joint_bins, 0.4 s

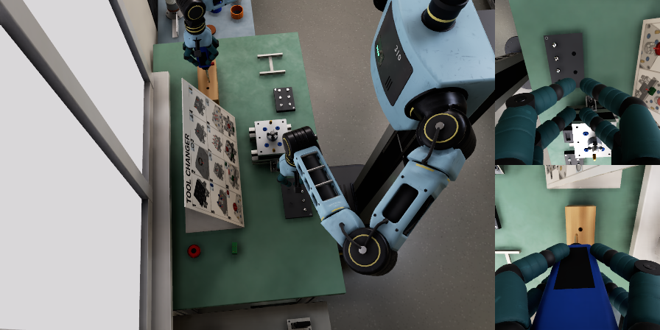R joints 67 35 -68 61 71 -89 22, 584 -278 1081, -2 1 -100, 100 1 -2, 20, tips 20 -15 127, 19 21 130, -19 25 130, -19 -26 130. L joints 56 50 -85 125 -120 85 71, 341 146 1033, 0 1 -100, 100 -7 0, 3, tips 19 10 131, 19 -10 131, -19 -9 131, -19 10 131. Torso joints 917. Base. Camera 482 577 2106, -1 -41 -91, -100 8 -2

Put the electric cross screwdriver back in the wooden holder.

126 125 128 122 126 132 126 10 128 128 128 128 128 128 128 128 128 128 128 128 128 128 128 128 128 128 128 8 128 128 128 128 128 128 128 128 128 128 128 128 128 128 128 128
